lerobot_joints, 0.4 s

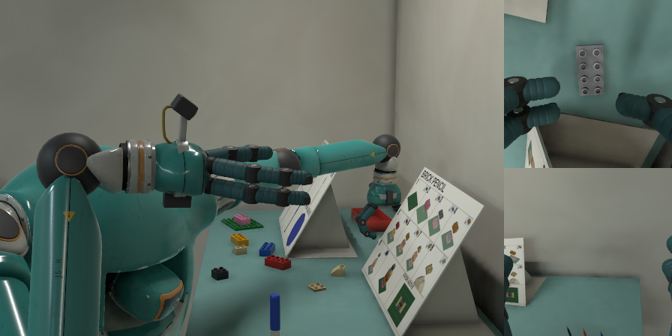R joints 79 31 12 139 64 -88 117, 457 -59 411, 58 81 -7, 80 -58 -12, 126, tips 0 -75 146, 12 74 147, -12 74 147. L joints -26 77 62 47 -102 95 -10, 112 836 69, -3 2 -100, 65 76 0, 42, tips 0 30 130, 12 -29 131, -12 -29 130. Torso joints 378. Base. Camera 931 -677 548, -63 76 -17, 77 64 -1
{"right_j1.pos": 78.6, "right_j2.pos": 31.1, "right_j3.pos": 12.2, "right_j4.pos": 138.6, "right_j5.pos": 64.1, "right_j6.pos": -88.3, "right_j7.pos": 116.6, "right_grip.pos": 100, "right_thumb_x.pos": 0.0, "right_thumb_y.pos": -74.9, "right_thumb_z.pos": 145.6, "right_index_x.pos": 11.5, "right_index_y.pos": 73.6, "right_index_z.pos": 146.7, "right_middle_x.pos": -11.5, "right_middle_y.pos": 73.6, "right_middle_z.pos": 146.7, "left_j1.pos": -26.1, "left_j2.pos": 77.2, "left_j3.pos": 62.4, "left_j4.pos": 47.4, "left_j5.pos": -101.7, "left_j6.pos": 95.5, "left_j7.pos": -9.8, "left_grip.pos": 33, "left_thumb_x.pos": 0.0, "left_thumb_y.pos": 30.1, "left_thumb_z.pos": 129.8, "left_index_x.pos": 11.5, "left_index_y.pos": -28.8, "left_index_z.pos": 130.8, "left_middle_x.pos": -11.5, "left_middle_y.pos": -29.2, "left_middle_z.pos": 130.4, "t1.pos": 378.4, "forward.pos": 0.0, "left.pos": 0.0, "turn_left.pos": 0.0}

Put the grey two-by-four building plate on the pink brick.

{"right_j1.pos": 78.6, "right_j2.pos": 31.1, "right_j3.pos": 12.2, "right_j4.pos": 138.7, "right_j5.pos": 64.1, "right_j6.pos": -88.3, "right_j7.pos": 116.6, "right_grip.pos": 100, "right_thumb_x.pos": 0.0, "right_thumb_y.pos": -74.9, "right_thumb_z.pos": 145.6, "right_index_x.pos": 11.5, "right_index_y.pos": 73.6, "right_index_z.pos": 146.8, "right_middle_x.pos": -11.5, "right_middle_y.pos": 73.6, "right_middle_z.pos": 146.8, "left_j1.pos": -18.7, "left_j2.pos": 78.9, "left_j3.pos": 55.2, "left_j4.pos": 38.1, "left_j5.pos": -101.3, "left_j6.pos": 92.6, "left_j7.pos": -9.3, "left_grip.pos": 33, "left_thumb_x.pos": 0.0, "left_thumb_y.pos": 29.5, "left_thumb_z.pos": 129.2, "left_index_x.pos": 11.5, "left_index_y.pos": -28.8, "left_index_z.pos": 130.2, "left_middle_x.pos": -11.5, "left_middle_y.pos": -29.5, "left_middle_z.pos": 130.5, "t1.pos": 378.4, "forward.pos": -0.1, "left.pos": 0.1, "turn_left.pos": 0.0}
